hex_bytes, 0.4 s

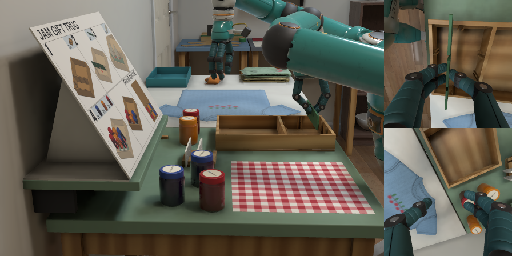R 85 250 1365, 0 100 0, -43 0 -90, 58, tips 0 -38 145, 12 37 146, -12 37 146. L 322 336 1259, 9 100 -1, -99 9 6, 0, tips 0 8 144, 12 -7 146, -12 -7 146. Base. Camera 427, 0 29 96, 100 1 0

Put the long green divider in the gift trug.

80080080080080080089C800800800800800800800800800800800800800800800FFF8008008008008008008008008008CF7EC800
